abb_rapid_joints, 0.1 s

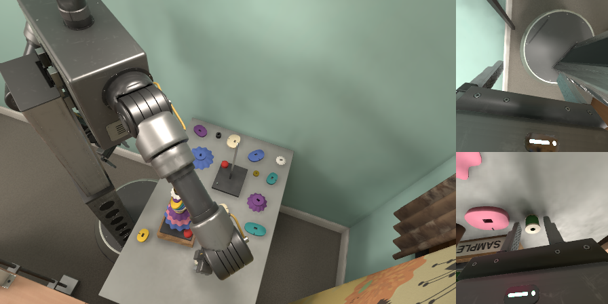R joints -2 68 -74 83 -28 -1 -43, 66 -494 759, -23 26 -94, -73 -68 0, 46. L joints -43 4 -15 80 -2 -17 131, 43 164 671, 30 -22 -93, -86 -48 -16, 110. Torso joints 939. Base. Camera -82 -695 1967, 38 38 -84, 80 -60 9
T_ROB_R: MoveAbsJ [-1.5,67.5,-73.7,83.3,-28.1,-1.3,-43.0], vmax, fine, tool0;
T_ROB_R: g_MoveTo 46.3;
T_ROB_L: MoveAbsJ [-43.3,4.4,-14.8,80.1,-1.5,-17.2,130.5], vmax, fine, tool0;
T_ROB_L: g_MoveTo 110.0;
Set_torso [938.7];
Set_base [0.0,0.0,0.0];

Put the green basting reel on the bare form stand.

T_ROB_R: MoveAbsJ [-1.5,67.5,-73.7,83.3,-28.1,-1.2,-43.0], vmax, fine, tool0;
T_ROB_R: g_MoveTo 21.3;
